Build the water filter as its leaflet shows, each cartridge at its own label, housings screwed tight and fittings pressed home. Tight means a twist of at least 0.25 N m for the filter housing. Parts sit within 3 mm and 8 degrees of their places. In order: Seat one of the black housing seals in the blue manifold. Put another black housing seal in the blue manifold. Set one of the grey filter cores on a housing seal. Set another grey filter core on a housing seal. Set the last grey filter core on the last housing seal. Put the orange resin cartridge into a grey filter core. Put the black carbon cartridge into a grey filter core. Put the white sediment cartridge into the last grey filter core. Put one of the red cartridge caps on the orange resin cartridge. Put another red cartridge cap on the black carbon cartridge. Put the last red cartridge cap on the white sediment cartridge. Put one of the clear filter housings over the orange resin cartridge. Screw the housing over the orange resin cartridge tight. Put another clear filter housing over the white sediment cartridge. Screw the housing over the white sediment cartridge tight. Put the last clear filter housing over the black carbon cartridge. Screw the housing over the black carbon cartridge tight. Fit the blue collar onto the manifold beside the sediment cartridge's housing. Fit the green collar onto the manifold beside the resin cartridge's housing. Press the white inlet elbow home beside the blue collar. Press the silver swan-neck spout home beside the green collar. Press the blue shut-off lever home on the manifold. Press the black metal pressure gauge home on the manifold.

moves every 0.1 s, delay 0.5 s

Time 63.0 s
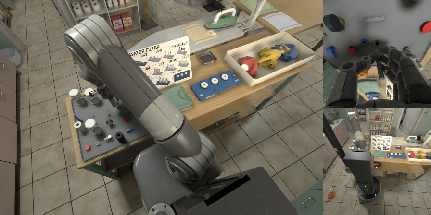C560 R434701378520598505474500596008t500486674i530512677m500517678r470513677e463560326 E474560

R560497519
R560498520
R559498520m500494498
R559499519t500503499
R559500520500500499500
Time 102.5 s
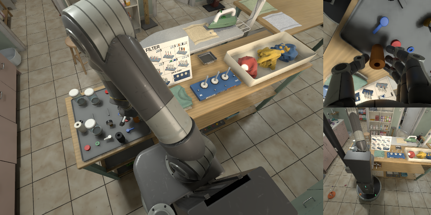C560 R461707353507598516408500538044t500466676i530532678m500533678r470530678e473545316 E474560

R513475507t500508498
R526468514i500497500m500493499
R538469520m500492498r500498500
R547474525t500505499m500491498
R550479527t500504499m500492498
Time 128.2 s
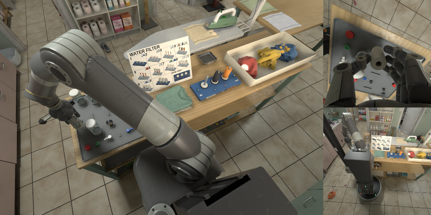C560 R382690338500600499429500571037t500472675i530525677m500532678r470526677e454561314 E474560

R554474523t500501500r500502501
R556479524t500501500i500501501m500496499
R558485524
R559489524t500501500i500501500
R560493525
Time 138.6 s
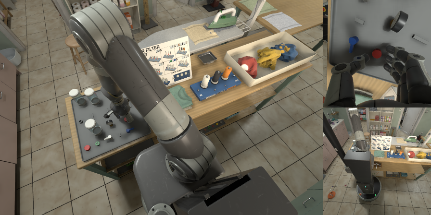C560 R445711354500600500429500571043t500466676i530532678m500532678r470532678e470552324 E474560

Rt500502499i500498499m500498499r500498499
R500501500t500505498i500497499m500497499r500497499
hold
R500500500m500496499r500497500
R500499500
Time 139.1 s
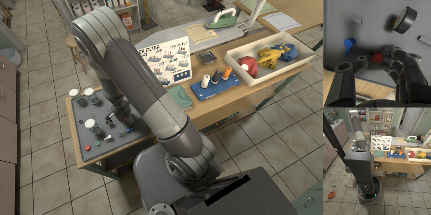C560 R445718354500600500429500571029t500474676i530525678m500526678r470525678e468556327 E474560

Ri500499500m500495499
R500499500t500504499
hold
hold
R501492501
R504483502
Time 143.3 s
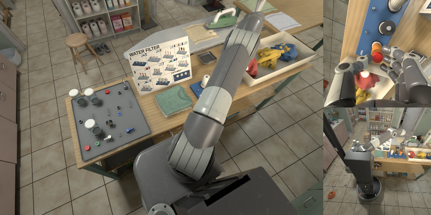C560 R617682438500600499429500571028t500475675i530521677m500526678r470520677e567586357 E474560

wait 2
R500503499
R500506498501500500500i500499500m500493498
R501508498
R501508499
R500509500
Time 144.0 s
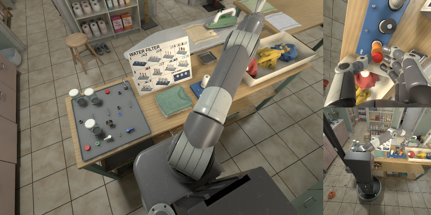C560 R618683439500600500429500571028t500475675i530521677m500526678r470520678e568588357 E474560

R499507500
R499504500
hold
R500500500
hold
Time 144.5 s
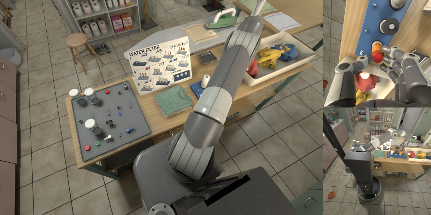C560 R618687438500600501429499571027t500475675i530520677m500526678r470520678e568588357 E474560

Rt500503500m500495499
Rt500501500m500498500
Rt500499500i500501500m500501500r500501500
Rt500498500i500503500m500502500r500503500
Rt500497500i500504500m500503500r500504500
Rt500495500i500505500m500504500r500505500
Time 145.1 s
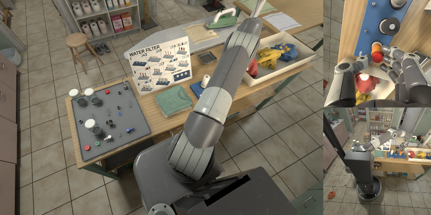C560 R618688438500600501429499571027t500475675i530520677m500526678r470520677e568589357 E474560

Rt500494500i500508501m500505500r500508501
Rt500495500i500507501m500502500
Ri500506500r500505500
Rt500498500i500503500r500503500
hold
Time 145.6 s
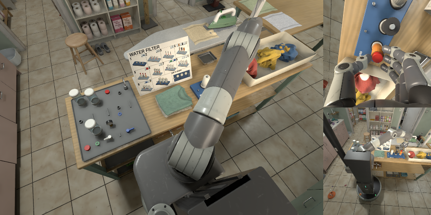C560 R618688438500600501429499571032t500473676i530522677m500528679r470523678e568589357 E474560

hold
R499493499
R497486498500501500500
R485482495500504500500
R471483490500509500500
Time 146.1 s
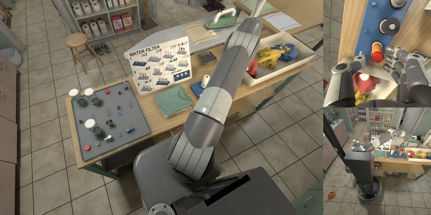C560 R618688438500600501429499571041t500467676i530531678m500532679r470531678e568589357 E474560

R456487485500513500500
R447491481499516500500e464457491
R443494479499518501500e461462491
R441496480499518501500e462466489
R442497480499517500500
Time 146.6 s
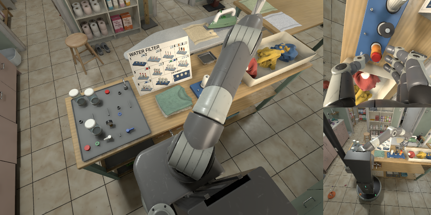C560 R613683437500600501433499574041t500467676i530531678m500531679r470531678e566583356 E474560

R442497481499518500500
R441497482499518501500
R441497482499518501500
R441497483499518500500
R441497484499517500500
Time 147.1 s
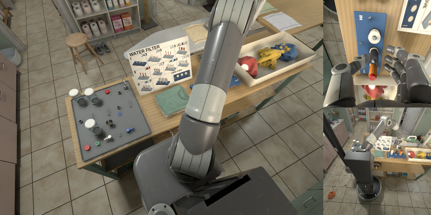C560 R583679426500600501459499591041t500467676i530531678m500531679r470531678e547560351 E474560

R440498485499517501500
R441498486499518500500
R440497487499518500500
R439497488500518500500
R440497489500518500500
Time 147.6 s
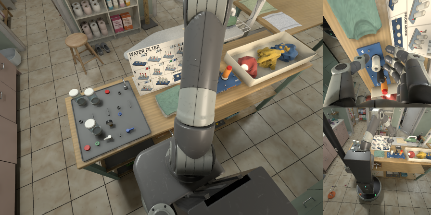C560 R551677416501600501493499600041t500467676i530531678m500531679r470531678e527547343 E474560

R440497490499518501500
R439498491499518501500
R439498493500518500500
R439497495500518500500
R439497496500518501500
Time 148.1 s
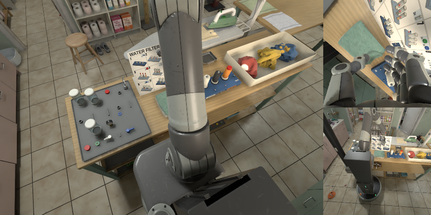C560 R518675409501600501528499596041t500467676i530531678m500531679r470531678e509542335 E474560

R439498498500518501500
R439497500500517500500
R438498502500517500500
R438499504500518500500
R439502504500518501500
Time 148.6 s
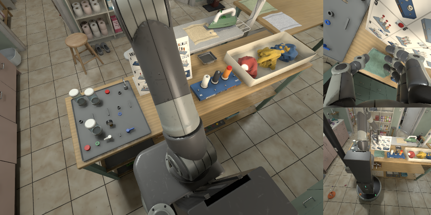C560 R484674405500600500559500581041t500467676i530531678m500531679r470531678e492542329 E474560

R440505504501517501500
R440509504501517501500
R441514504500517501500
R445523504500516500500
R449531504501514500500
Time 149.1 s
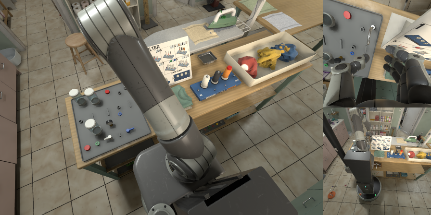C560 R449673406501600499583500556041t500467676i530531678m500531679r470531678e474550326 E474560

R457541503501512501500
R467548502501510502500
R481552503501506502500
R491549502501503501500
R497536501
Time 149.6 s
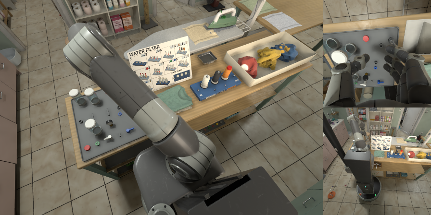C560 R417682408501600499596499526041t500467676i530531678m500531679r470531678e457568327 E474560

R500521501
R502509501
R502504500
hold
R500500501
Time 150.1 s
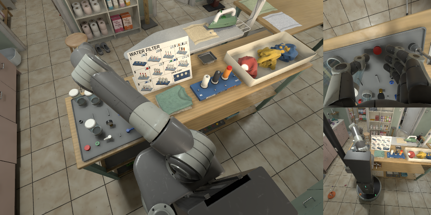C560 R404707408501600499599499513041t500467676i530531678m500531679r470531678e448592332 E474560

hold
hold
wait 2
R502507501
R503513501499500500500t500504500i500497500m500495499r500496500
R502515501t500510500i500491500m500494499r500495500
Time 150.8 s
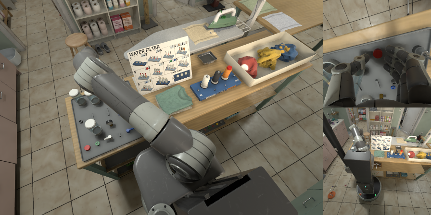C560 R404711409500600500599500513041t500467676i530531678m500531679r470531678e448596333 E474560

R501513501t500505500i500496500r500495500
R500507500t500505500i500496500m500495500r500495500
Rt500504500i500496500m500496500r500495500
R500501499t500501500i500500501m500501500r500499500
Rt500503499i500499500m500499500
Rt500505498m500498499r500500499
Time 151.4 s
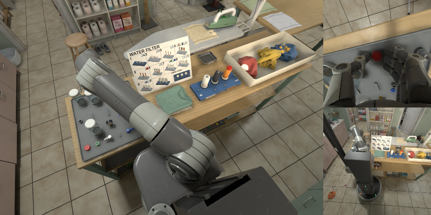C560 R405715409500600499599500513038t500468676i530530678m500529678r470530678e448599334 E474560

R500500500i500499499m500497499
R500499500t500505499i500498499m500495499r500497499
hold
hold
hold
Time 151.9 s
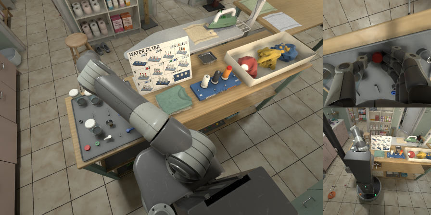C560 R405717409500600500599500513029t500474676i530523678m500526678r470525678e448600335 E474560

R500492500i500499500m500494498
R501482500
R503466500
R507454499
R515447498
R525447497
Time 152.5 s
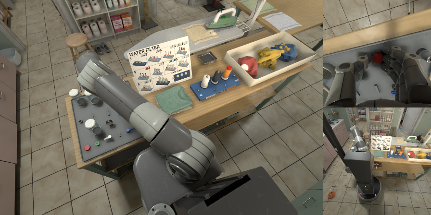C560 R405717409500600499599500513027t500476675i530522677m500527678r470522677e448600335 E474560

R537453496e515454485
R546461494e517456486
R554473493
R559484493
R562493494
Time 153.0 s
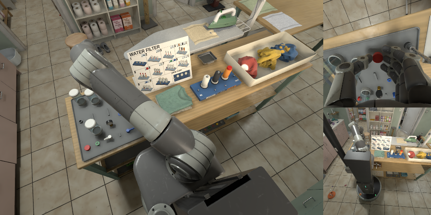C560 R408698409500600500599500513027t500476675i530521677m500526678r470522677e450584331 E474560

R562498494
R562500494
R561501496
R562501499
R562501500
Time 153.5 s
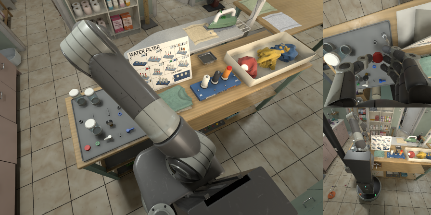C560 R434680405499600500599501513027t500476675i530521677m500526678r470522677e461561324 E474560

R562501502
R561501503
R561501505
R561501507
R561501508
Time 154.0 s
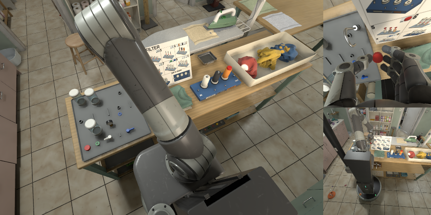C560 R468680403499600500599501513027t500476675i530521677m500526678r470522677e475550326 E474560

R561501509
R561501510
R560501511
R560501512
R560501514
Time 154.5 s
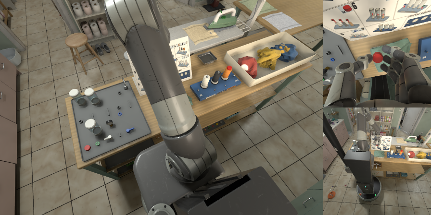C560 R502680405500600499599500513027t500476675i530521677m500526678r470522677e489546332 E474560

R559501514
R559501515
R559500516
R559501517
R560501517
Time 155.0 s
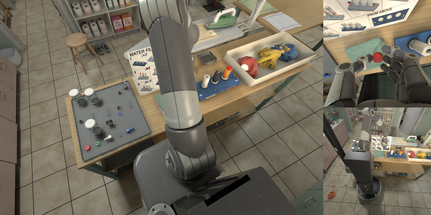C560 R536681411500600499599500513027t500476675i530521677m500526678r470522677e504549342 E474560

R558501517
R554501517
R547501516
R532502511
R517503506
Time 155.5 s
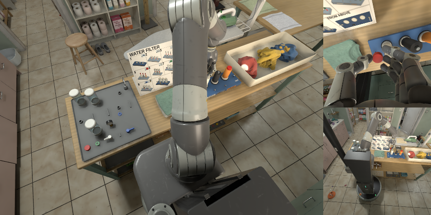C560 R565681419500600499599501513027t500476675i530521677m500526678r470522677e522558353 E474560

R507502503
R503501501
hold
hold
hold
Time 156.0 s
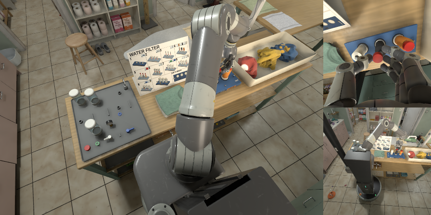C560 R595682428499600499599501513027t500476675i530521677m500526678r470522677e539571360 E474560

hold
hold
R499503501499500500500
R498506502
R498509502499500499500
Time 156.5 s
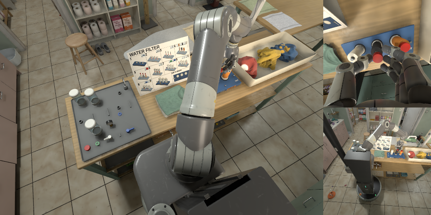C560 R598683429500600499599500513027t500476675i530521677m500526678r470522677e541572360 E474560

R499509501
R500508500500500500500
R500507499
R500504499
hold
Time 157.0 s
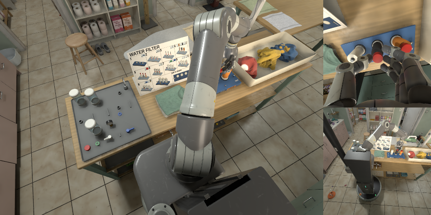C560 R597685429500600498599500513027t500476675i530521677m500526678r470522677e541573361 E474560

hold
R500500500
Rt500503499m500495499
Rt500501500m500498500
Rt500499500i500501500m500501500r500501500
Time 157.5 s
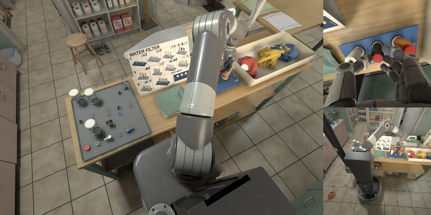C560 R597689429500600498599500513027t500476675i530521677m500526678r470522677e541576362 E474560

Rt500498500i500503500m500502500r500503500
Rt500496500i500504500m500503500r500504500
Rt500495500i500505500m500504500r500505500
Rt500493500i500507501m500505500r500506501
Ri500506501m500502500r500506501
Rt500496500i500505501
hold
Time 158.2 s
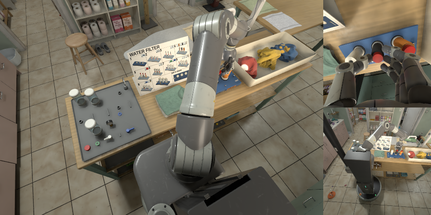C560 R597688429500600498599500513030t500475676i530522677m500528678r470522677e541576362 E474560

hold
hold
R499492500
R497484499500499500500
R488476493500497500500
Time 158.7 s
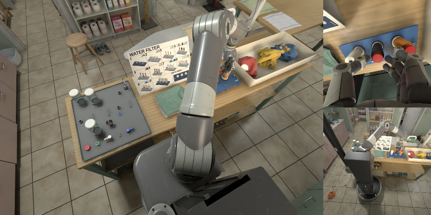C560 R597689429500600498599500513042t500467676i530530678m500532678r470530678e541576362 E474560

R477473485500494500500
R463477478500491500500
R452485472499489500500
R447492469499488500500
R446497468499487500500
R446500468499487500500
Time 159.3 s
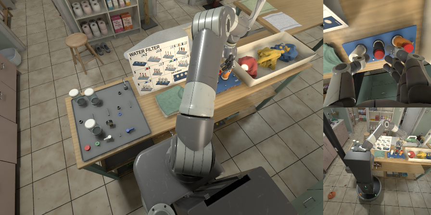C560 R595682428500600498599500515042t500467676i530531678m500532678r470531678e538571360 E474560

R446502468499487500500
R446502468499487501500
R447502468499487501500
R447503468499487500500
R447503469499488500500
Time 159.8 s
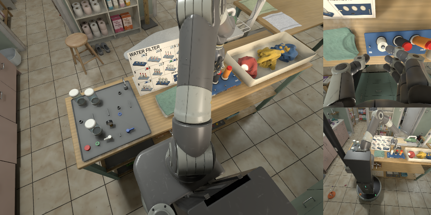C560 R570675413501600499593499536042t500467676i530531678m500532678r470531678e523550346 E474560

R446502469499488501500
R447502468499487501500
R448503468500487500500
R447503469500487500500
R447502469499488501500
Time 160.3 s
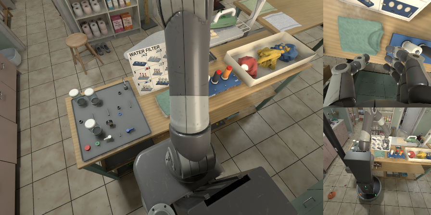C560 R540676396501600499582499558042t500467676i530531678m500532678r470531678e512538331 E474560

R447502469499488501500
R447503468500487500500
R447503468500487500500
R447502468499488501500
R448502469499487501500
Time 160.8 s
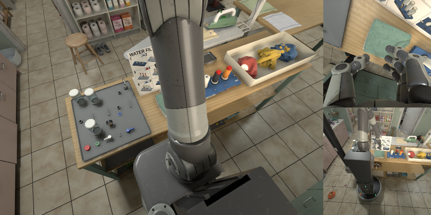C560 R511678378502600500565499576042t500467676i530531678m500532678r470531678e505531317 E474560

R447503469499487501500
R446503468500488501500
R447502468500487501500
R448502469500487501500
R447502469499487501500
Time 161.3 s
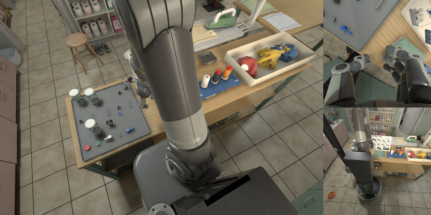C560 R481679360501600500545499589042t500467676i530531678m500532678r470531678e498529306 E474560

R447503468499487500500
R447503468500488500500
R447503468500488501500
R448503469500487501500
R448504469499487501500
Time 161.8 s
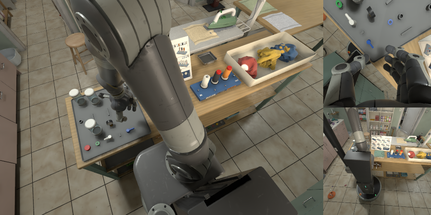C560 R452680343501600501522499598042t500467676i530531678m500532678r470531678e488530300 E474560

R447507469499487501500e473516489
R449510470500488501500
R454515472500489501500
R463519477500491501500
R478525487500495501500
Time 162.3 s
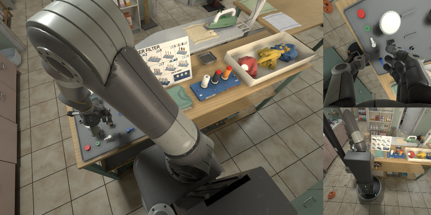C560 R422682325502600500497500600042t500467676i530531678m500532678r470531678e474536294 E474560

R491530495500498501500
R498538499
R500543501
R501535501
R501520501
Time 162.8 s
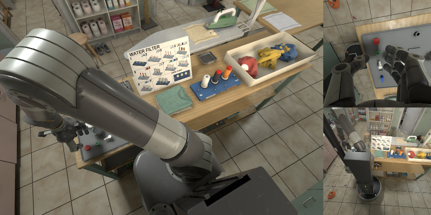C560 R396689310502600500476500597042t500467676i530531678m500532678r470531678e459547289 E474560

R502509501
R501504501500500501500
hold
hold
hold
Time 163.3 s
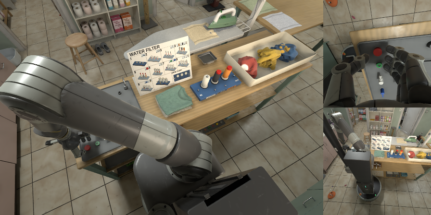C560 R394709308502600500474500596042t500467676i530531678m500532678r470531678e448559291 E474560

hold
hold
R501507501
R501514501t500504500i500496500m500495500r500496500
R501516501t500505500i500495500m500494500r500495500
R501513500i500495500
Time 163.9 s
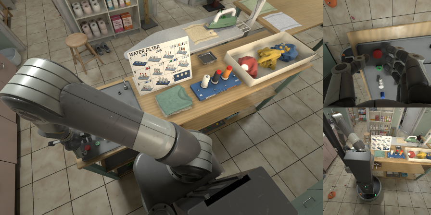C560 R394711308500600500474500596042t500467676i530531678m500532678r470531678e446560292 E474560

R501507500t500505500i500495500m500494500r500495500
R500502500500500501500t500505500i500495500m500495500r500495500
Rt500505500
Rt500502500i500500499m500499500r500501500
Rt500504498i500500499m500497498r500500499
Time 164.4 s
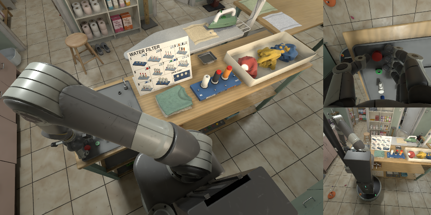C560 R394717309501600500474500597034t500470676i530528678m500528678r470527678e445564292 E474560

R500500500t500504498i500500499
Rt500506499i500497500m500495499r500497500
R500499500t500505499m500494499r500498500
Ri500498500
Ri500499500m500493499r500499500
hold
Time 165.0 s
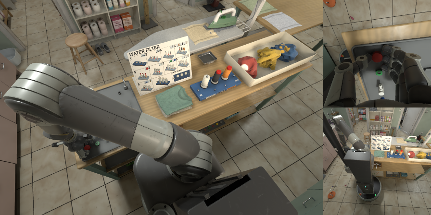C560 R394718309500600500474500596028t500474676i530523677m500525678r470523677e444564293 E474560

R501498500i500499500m500493498
R501492500
R500484500
R500477500
R500473500
